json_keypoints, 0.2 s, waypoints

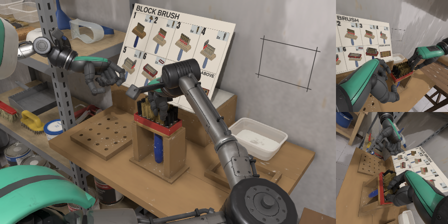R 542 -3 220, 18 10 -98, 45 87 17, 9, tips 15 34 125, 24 58 125, 6 59 124, -10 42 56, -22 41 51. L 518 151 246, -11 -74 -67, -97 23 -9, 22, tips 16 -21 107, 17 -73 108, 6 -43 74, -10 -40 66, -22 -39 60. Base. Camera -33 -493 692, 66 54 -53, 63 -78 -1
{"right": {"points": [519.8, -14.2, 337.1, 535.1, -15.2, 217.2, 548.2, 10.1, 222.1], "thumb": [14.8, 34.4, 124.7], "index": [23.9, 58.1, 125.2], "middle": [6.1, 58.6, 124.1], "ring": [-9.8, 42.4, 55.9], "little": [-21.7, 41.5, 51.1]}, "left": {"points": [531.6, 239.5, 325.9, 497.6, 155.8, 244.2, 538.1, 146.2, 247.8], "thumb": [16.5, -21.3, 106.8], "index": [16.8, -72.6, 107.6], "middle": [6.2, -43.4, 73.8], "ring": [-10.3, -39.9, 66.2], "little": [-21.7, -39.1, 59.7]}, "base": [0.0, 0.0, 0.000]}

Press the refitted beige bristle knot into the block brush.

{"right": {"points": [520.4, -14.1, 343.2, 534.4, -16.5, 223.0, 548.8, 11.4, 228.3], "thumb": [14.8, 34.4, 124.6], "index": [23.9, 58.4, 125.1], "middle": [6.5, 63.2, 125.5], "ring": [-9.9, 41.7, 56.5], "little": [-21.2, 41.3, 51.4]}, "left": {"points": [531.6, 239.1, 326.1, 497.9, 155.5, 244.2, 538.3, 146.0, 247.8], "thumb": [16.1, -21.5, 106.8], "index": [16.6, -72.0, 107.9], "middle": [6.3, -43.2, 73.2], "ring": [-10.3, -40.5, 65.4], "little": [-21.5, -39.2, 59.7]}, "base": [-0.3, 0.0, 0.000]}
